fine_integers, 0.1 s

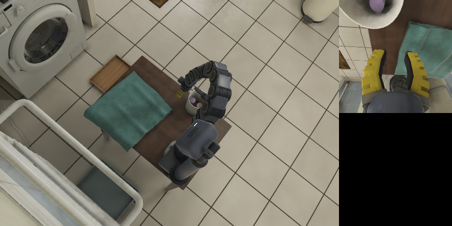R 188 -217 818, 10 0 -100, 4 100 0, 33. Camera 23 353 2083, 11 -33 -94, -77 -62 13
18804,-21692,81817,566,30435,-34,3289

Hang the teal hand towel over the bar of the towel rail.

23208,-19277,81417,836,30624,-56,5703
